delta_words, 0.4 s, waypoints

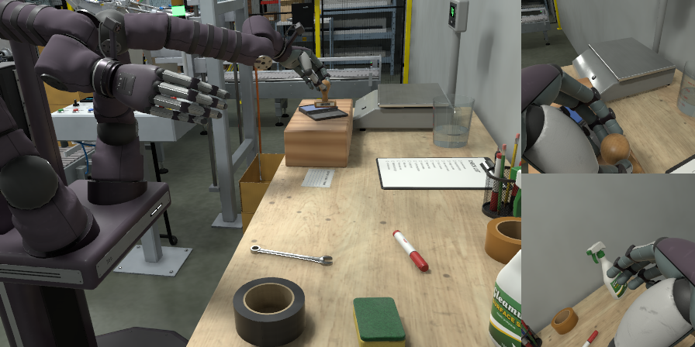R -104 177 808, 84 42 35, 44 -14 -89, 114, tips 15 -24 137, 21 109 141, 4 109 141, -13 110 136, -28 111 118. L 163 281 1347, 60 80 -9, -31 13 -94, 23, tips 15 -20 139, 21 -58 141, 4 -58 141, -12 -52 136, -27 -54 121. Camera 519, -2 37 93, 100 7 0

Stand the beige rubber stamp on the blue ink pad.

R right 0 L left 8 down 12 away 136 ccw 20 close 15t501484496i500510497m500506497r500500500l500500500
